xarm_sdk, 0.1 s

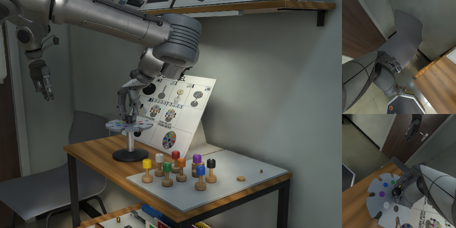R 544 44 944, 0 0 -100, -19 98 0, 20, tips 15 31 134, 26 68 135, 6 67 135, -11 47 60. L 392 374 1000, 9 -50 -86, -20 -86 47, 49, tips 13 -18 134, 26 -84 136, 7 -84 136, -11 -43 72. Base. Camera -112 -1048 1238, 59 77 -22, 79 -61 -1
right.set_servo_cartesian([544.1, 44.0, 943.7, 179.9, 0.0, -169.1])
right.set_gripper_position(168)
right.move_thumb(15.3, 30.9, 134.2)
right.move_index(26.0, 67.9, 135.3)
right.move_middle(6.4, 67.2, 135.0)
right.move_ring(-10.8, 46.8, 60.4)
left.set_servo_cartesian([392.0, 374.4, 999.8, 151.2, -9.8, -7.5])
left.set_gripper_position(403)
left.move_thumb(13.3, -18.4, 134.3)
left.move_index(25.6, -83.8, 135.6)
left.move_middle(6.6, -83.6, 135.6)
left.move_ring(-10.8, -43.4, 71.7)
base.move(0.0, 0.0, 0.0)

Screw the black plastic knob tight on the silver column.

right.set_servo_cartesian([544.7, 44.2, 943.8, 179.9, -0.1, -164.6])
right.set_gripper_position(175)
right.move_thumb(15.3, 30.0, 134.2)
right.move_index(25.9, 68.9, 135.4)
right.move_middle(6.4, 68.1, 135.1)
left.set_servo_cartesian([392.2, 374.5, 999.7, 151.2, -9.8, -7.5])
left.set_gripper_position(401)
left.move_thumb(13.2, -18.5, 134.1)
left.move_index(26.1, -83.8, 135.3)
left.move_middle(6.6, -83.7, 135.6)
left.move_ring(-10.9, -43.8, 71.5)
base.move(0.0, 0.2, 0.0)
